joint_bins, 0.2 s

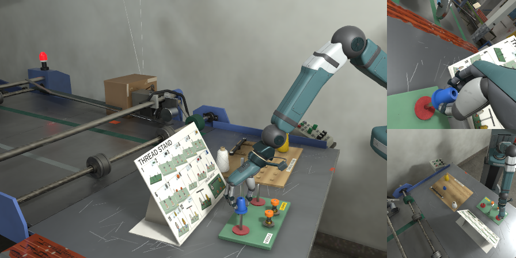R joints -4 45 101 -3 0, 665 54 115, 0 0 -100, 100 7 0, 21, tips 15 27 124, 24 64 125, 6 61 125. Torso joints 803. Base. Camera 1010 1162 757, -17 -93 -32, -98 18 -2

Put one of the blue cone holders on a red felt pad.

128 128 128 128 128 17 128 128 128 128 128 128 128 128 128 128 128 128 128
